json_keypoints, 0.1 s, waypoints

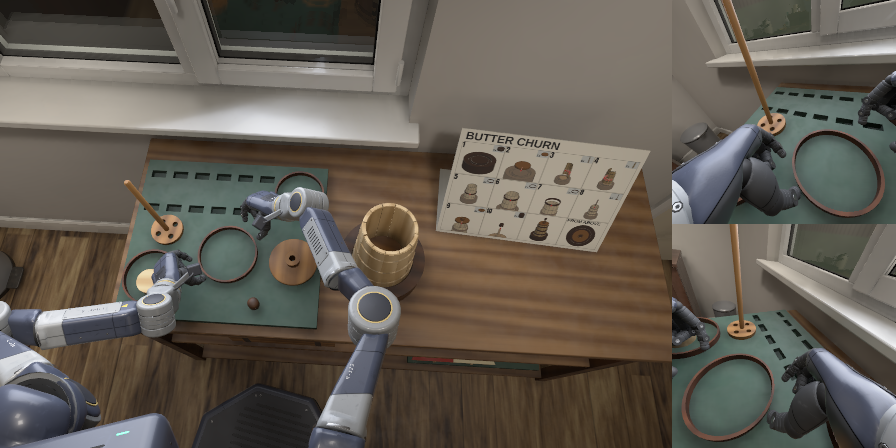R 577 124 79, -34 25 -91, 59 81 0, 29, tips 15 16 125, 15 77 125, 6 43 74, -10 40 66, -21 39 60. L 437 225 78, 34 -25 -91, -59 -81 0, 29, tips 15 -16 124, 15 -77 125, 7 -44 75, -10 -40 66, -22 -39 60. Base. Camera 187 -196 1195, 37 10 -92, 26 -97 0
{"right": {"points": [618.2, 94.1, 187.7, 562.6, 103.6, 78.9, 591.5, 143.4, 78.8], "thumb": [15.2, 16.1, 124.6], "index": [15.5, 77.1, 125.4], "middle": [6.0, 43.5, 74.4], "ring": [-9.8, 40.3, 66.1], "little": [-21.4, 38.9, 59.8]}, "left": {"points": [396.2, 254.8, 186.5, 422.4, 204.8, 77.8, 451.4, 244.4, 77.7], "thumb": [14.6, -16.3, 123.9], "index": [15.2, -77.1, 125.1], "middle": [6.5, -43.7, 74.7], "ring": [-10.0, -40.3, 66.4], "little": [-21.6, -39.4, 59.9]}, "base": [0.0, 0.0, 0.000]}

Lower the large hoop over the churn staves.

{"right": {"points": [616.3, 94.7, 153.0, 560.6, 104.1, 44.3, 589.5, 144.1, 44.2], "thumb": [15.4, 15.9, 124.6], "index": [15.5, 77.2, 125.4], "middle": [6.0, 43.5, 73.6], "ring": [-9.9, 40.5, 66.0], "little": [-21.0, 39.5, 59.9]}, "left": {"points": [396.8, 253.9, 153.3, 422.9, 203.9, 44.5, 452.0, 243.6, 44.4], "thumb": [14.6, -15.9, 123.9], "index": [14.5, -77.2, 125.0], "middle": [6.7, -43.8, 74.1], "little": [-21.3, -39.4, 59.2]}, "base": [-0.1, 0.1, 0.000]}
